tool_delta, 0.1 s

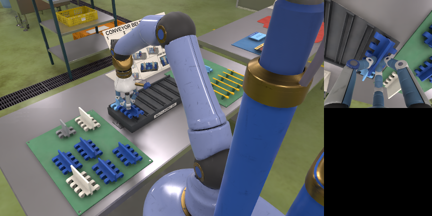R -141 640 821, 1 100 1, -73 2 -68, 1, tips 0 -11 146, 6 5 144, -4 5 145. Base. Camera 725, 0 62 78, 100 0 0

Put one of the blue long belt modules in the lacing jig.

R500500505500500500515t500521488i480487484m522484480 B500500500
